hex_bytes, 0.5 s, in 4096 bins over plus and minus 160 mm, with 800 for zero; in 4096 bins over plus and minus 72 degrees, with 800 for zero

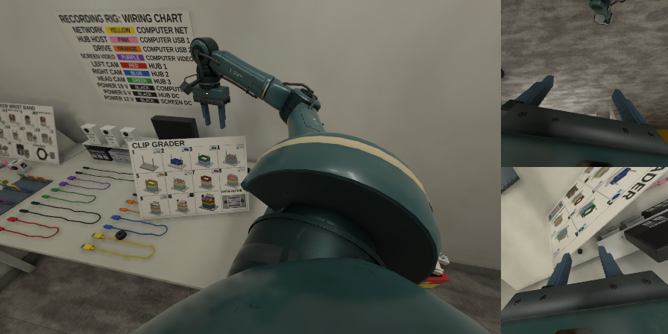R -124 260 551, 0 100 -1, -91 0 41, 50. L -298 350 -448, 0 100 0, 89 0 -46, 110. Base. Head -63 40. Camera 577, 0 64 77, 100 0 0

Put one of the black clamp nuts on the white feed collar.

35D8A4ACF8008027C38A9800800800800800800000800800800800800
